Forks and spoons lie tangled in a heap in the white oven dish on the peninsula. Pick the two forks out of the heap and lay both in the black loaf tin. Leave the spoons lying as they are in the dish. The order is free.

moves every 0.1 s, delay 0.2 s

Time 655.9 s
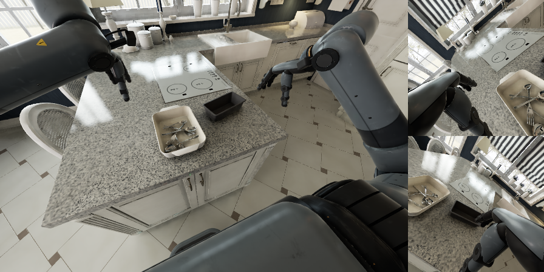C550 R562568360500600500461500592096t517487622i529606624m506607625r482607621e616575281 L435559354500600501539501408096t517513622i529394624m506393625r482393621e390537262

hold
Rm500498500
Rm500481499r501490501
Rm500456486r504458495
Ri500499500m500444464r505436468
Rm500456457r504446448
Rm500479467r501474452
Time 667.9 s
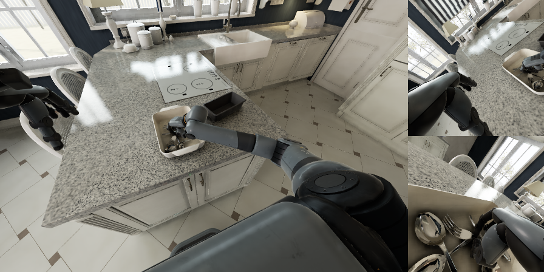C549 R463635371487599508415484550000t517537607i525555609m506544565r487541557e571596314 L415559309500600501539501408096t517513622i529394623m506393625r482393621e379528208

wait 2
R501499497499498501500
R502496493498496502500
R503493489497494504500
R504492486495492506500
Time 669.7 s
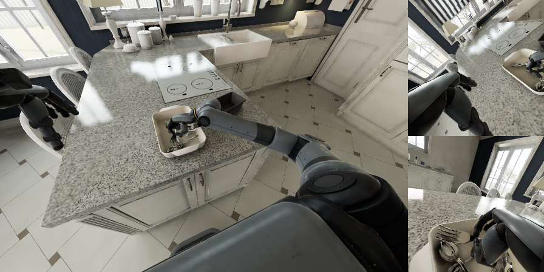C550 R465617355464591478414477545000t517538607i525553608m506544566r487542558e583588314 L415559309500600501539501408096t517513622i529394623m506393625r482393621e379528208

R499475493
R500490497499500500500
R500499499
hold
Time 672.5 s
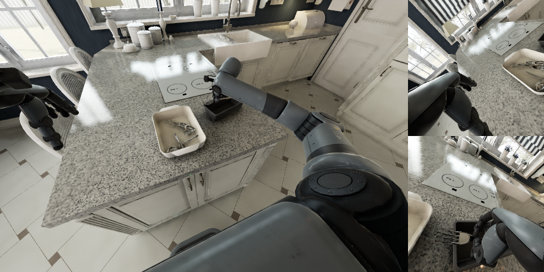C550 R516607407491599492499508600000t517538607i525553608m506544566r487542558e584574321 L415559309500600501539501408096t517513622i529394623m506393625r482393621e379528208

R518505517500505498500
R510502510
hold
hold
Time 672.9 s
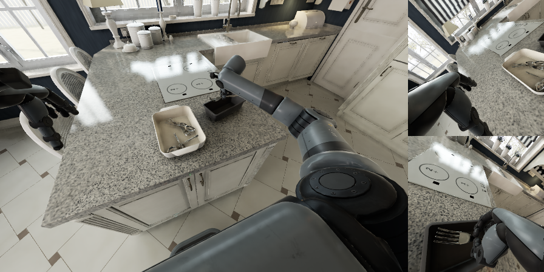C550 R527609418494599492510509599000t517538607i525553608m506544566r487542558e580573323 L415559309500600501539501408096t517513622i529394623m506393625r482393621e379528207

hold
R500508498499501500500
R501516496498501501500
R501522497498501502500e501505498
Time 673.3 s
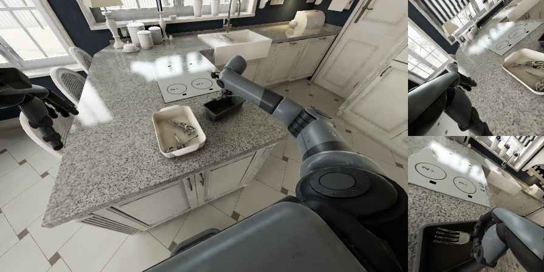C550 R527610419494599492510509599000t517538607i525553608m506544566r487542558e580573323 L415559309500600501539501408096t517513622i529394623m506393625r482393621e379528208

R500523498
R500523498
R500524499
R501523500500500500500
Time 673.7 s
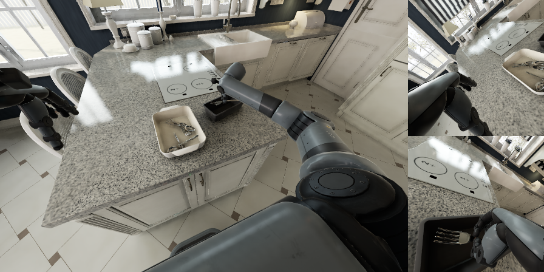C550 R527619417492599490511511599000t517538607i525553608m506544566r487542558e580576322 L415559309500600501539501408096t517513622i529394623m506393625r482393621e379528207

R500523499
R500522499
R501519500
R500511500
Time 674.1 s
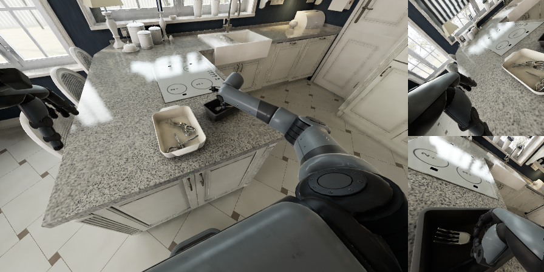C550 R527629417492599489511512599000t517538607i525553608m506544566r487542558e579580321 L415559309500600501539501408096t517513622i529394623m506393625r482393621e379528207

hold
hold
Rt502504499i500496499m500501499
hold
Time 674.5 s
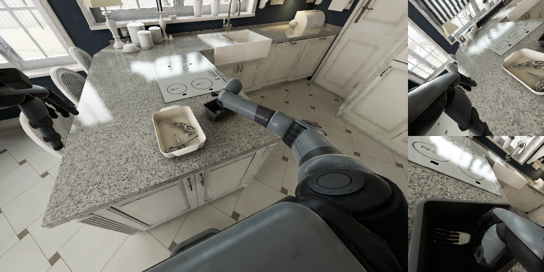C550 R527634417492599489511511599000t517538607i525553608m506544566r487542558e578581321 L415559309500600501539501408096t517513622i529394623m506393625r482393621e379528207

R501502500m500501498r500500499
R500504500
R500506500
R500506500
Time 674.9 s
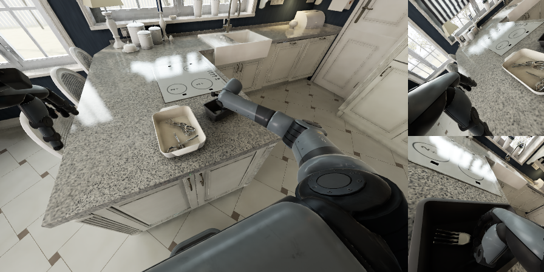C550 R527634417492599490511511599000t517538608i524553609m506545564r487542558e578581320 L415559309500600501539501408096t517513622i529394623m506393625r482393621e379528208

R500499500
R501499499
hold
Rt502503498i500497498m500500501
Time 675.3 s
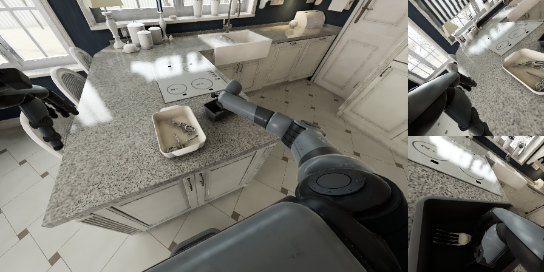C549 R527634418492599490511511599000t517538608i524553609m506545564r487542557e578582321 L415559309500600501539501408096t517513622i529394623m506393625r482393621e379528208

hold
hold
Rr500500501
Rt501501500i500499500
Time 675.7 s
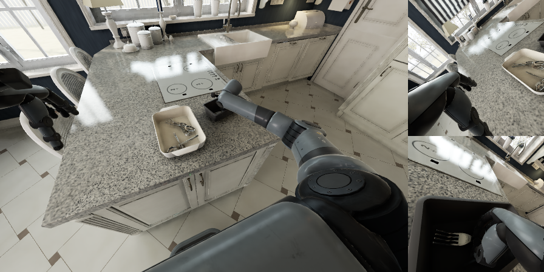C550 R527635417492599490511511599000t517538607i524553609m506545565r487542557e578582320 L415559309500600501539501408096t517513622i529394623m506393625r482393621e379528208

Rt500499500i500501500r500500499
Ri500502500r500500499
Rt500498500i500503500
Rt500497500i500503500
Rt500494500i501506500m500500501r500500501
